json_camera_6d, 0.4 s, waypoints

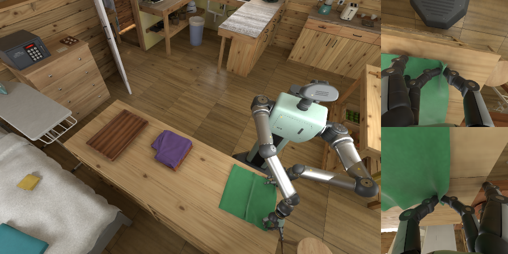R 504 651 1142, -20 83 52, 87 39 -29, 1, tips 0 -20 144, 23 80 144, 0 -1 144, -23 86 142. L 638 431 1312, -5 59 81, 90 37 -22, 1, tips 0 5 145, 23 -77 145, 0 -14 146, -23 -81 144. Base. Camera 1312, 2 -60 -80
{"right": {"position": [0.504, 0.651, 1.142], "rotation": [0.446, -0.394, 0.803, 0.873, 0.389, -0.294], "gripper": 0.001, "thumb": [0.000, -0.020, 0.144], "index": [0.023, 0.080, 0.144], "middle": [0.000, -0.001, 0.144], "ring": [-0.023, 0.086, 0.142]}, "left": {"position": [0.638, 0.431, 1.312], "rotation": [0.433, -0.714, 0.550, 0.900, 0.375, -0.222], "gripper": 0.001, "thumb": [0.000, 0.005, 0.145], "index": [0.023, -0.077, 0.145], "middle": [0.000, -0.014, 0.146], "ring": [-0.023, -0.081, 0.144]}, "base": [0.000, 0.000, 0.000]}

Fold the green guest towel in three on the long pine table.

{"right": {"position": [0.505, 0.651, 1.143], "rotation": [0.442, -0.397, 0.804, 0.877, 0.378, -0.296], "gripper": 0.000, "thumb": [0.000, 0.000, 0.135], "index": [0.023, 0.078, 0.145], "middle": [0.000, -0.027, 0.125], "ring": [-0.023, 0.087, 0.141]}, "left": {"position": [0.639, 0.432, 1.312], "rotation": [0.433, -0.715, 0.549, 0.900, 0.373, -0.225], "gripper": 0.000, "thumb": [0.000, -0.016, 0.132], "index": [0.023, -0.078, 0.145], "middle": [0.000, 0.018, 0.128], "ring": [-0.023, -0.078, 0.145]}, "base": [0.000, 0.000, 0.000]}
